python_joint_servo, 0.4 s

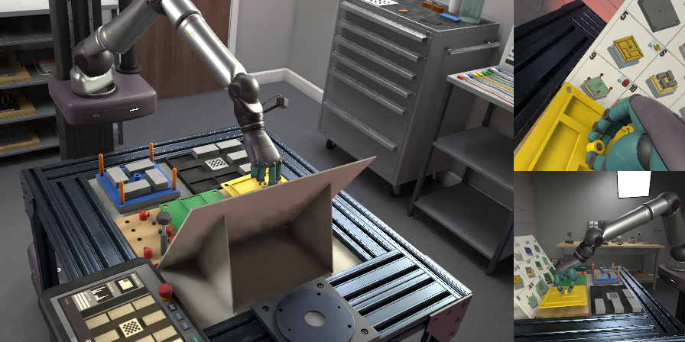R joints -31 48 -19 69 1 30 22, 710 216 912, 0 0 -100, 100 0 0, 9, tips 15 35 124, 23 58 125, 6 60 125, -10 43 56, -22 42 51. Torso joints 615. Base. Camera 1597 -443 1643, -69 49 -53, 53 84 9
arm.servo_j([-0.544, 0.836, -0.328, 1.200, 0.011, 0.525, 0.390])
arm.gripper.move(0.009)
arm.move_thumb(0.015, 0.035, 0.124)
arm.move_index(0.023, 0.058, 0.125)
arm.move_middle(0.006, 0.060, 0.125)
arm.move_ring(-0.010, 0.043, 0.056)
arm.move_little(-0.022, 0.042, 0.051)
torso.move(0.615)
base.move(0.000, 0.000, 0.000)

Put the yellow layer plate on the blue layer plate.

arm.servo_j([-0.558, 0.811, -0.358, 1.186, 0.048, 0.567, 0.356])
arm.gripper.move(0.000)
arm.move_thumb(0.016, 0.049, 0.120)
arm.move_index(0.022, 0.052, 0.123)
arm.move_middle(0.006, 0.050, 0.121)
arm.move_ring(-0.010, 0.042, 0.056)
arm.move_little(-0.021, 0.041, 0.051)
base.move(0.000, 0.000, 0.001)
